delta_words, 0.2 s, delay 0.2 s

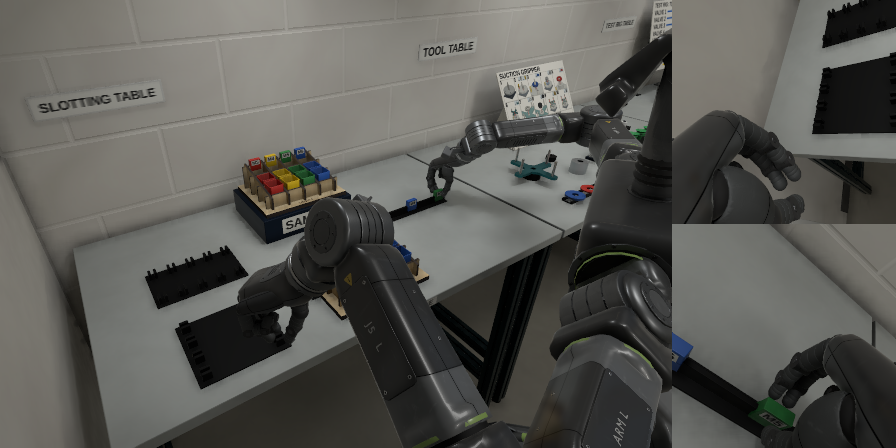R 305 592 1139, 0 100 0, -55 0 84, 22, tips 15 28 125, 24 65 126, 7 65 126, -10 40 66, -22 40 59. L -81 431 414, 0 100 0, 93 0 -36, 10, tips 15 -34 125, 24 -59 125, 6 -59 126, -10 -40 66, -21 -39 60. Base. Camera 634, -1 53 85, 100 1 0

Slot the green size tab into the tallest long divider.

R left 1 down 1 tipaway 0 close 11t500506500i500493500m500494500r500500500l500500500 L right 0 tipaway 0 close 1t500500500i500500500m500500500r500500500l500500500 B500500500
